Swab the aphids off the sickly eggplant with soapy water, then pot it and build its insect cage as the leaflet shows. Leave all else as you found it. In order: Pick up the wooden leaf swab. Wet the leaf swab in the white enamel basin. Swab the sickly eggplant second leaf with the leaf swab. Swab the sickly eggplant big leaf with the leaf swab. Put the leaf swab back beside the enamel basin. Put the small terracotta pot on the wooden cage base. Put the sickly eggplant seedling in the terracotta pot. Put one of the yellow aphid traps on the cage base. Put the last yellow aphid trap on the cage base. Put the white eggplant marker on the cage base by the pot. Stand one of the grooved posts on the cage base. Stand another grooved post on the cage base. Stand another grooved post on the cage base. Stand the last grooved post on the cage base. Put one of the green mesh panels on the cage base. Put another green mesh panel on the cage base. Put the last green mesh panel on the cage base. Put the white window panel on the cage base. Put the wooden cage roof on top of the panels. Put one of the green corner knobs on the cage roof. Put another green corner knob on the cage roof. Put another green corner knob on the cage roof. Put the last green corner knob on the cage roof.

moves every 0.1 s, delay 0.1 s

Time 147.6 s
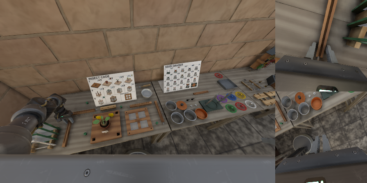C552 R647622273500594534600500500011e643532192 L346706323505597475402500479022e380601301 E500552

hold
L499495500e498496501
L499486499
L500475499
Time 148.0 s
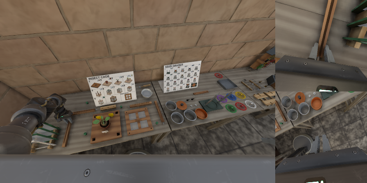C552 R647622273500594534600500500011e643532192 L346706323505597475402500479021e378598301 E500552

L503464499
L510455497500501499500
L518450494500502497500
L525449493502505493500
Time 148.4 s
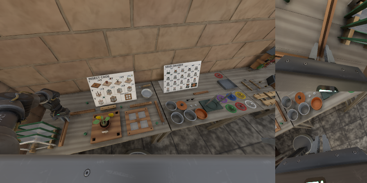C552 R647622273500594534600500500011e643533192 L348690322505597476402500480021e361578295 E500552

L530451492504510487500
L534455492507515482500
L536460492510518479500
L539465492512518479500
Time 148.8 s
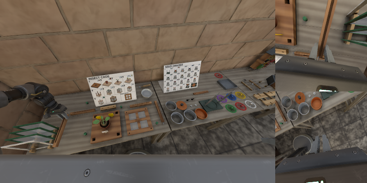C552 R647623273500594534600500500011e643533192 L360671319519596482402519497021e348565281 E500552

L545469491513518479500
L550473490514518479500
L552478489516518479500
L554481488517518480500
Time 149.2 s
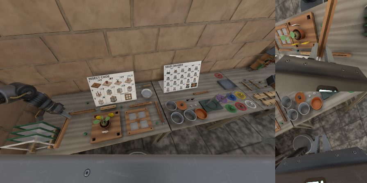C552 R647622273500594534600500500011e643533192 L379659316542590492414542528021e342561268 E500552

L554483487518517480500
L554486486519516481500
L554488486520515482500
L555490486522514482500
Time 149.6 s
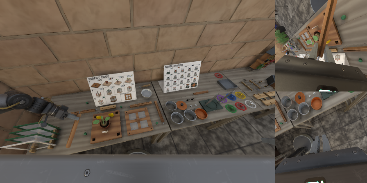C552 R647622273500594534600500500011e643533192 L400653310563578502436550559021e340562259 E500552

L554491487522513482500
L555492488523512483500e501508501
L555492490525511484500
L554492489526510484500
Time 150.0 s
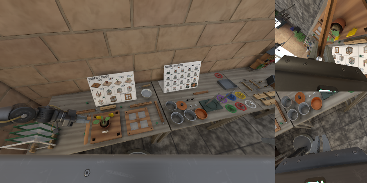C552 R647622273500594534600500500011e643533192 L423649306580559511460539583021e340565259 E500552

L553491486525509484500
L554494485525507485500
L554499486524505487500
L549506488519504490500
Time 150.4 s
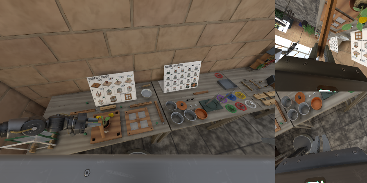C552 R647622273500594534600500500011e643532192 L444646301591536518476512596021e344576264 E500552

L538511491512502494500e518533520
L524513494505501497500
L511512496
L503508498
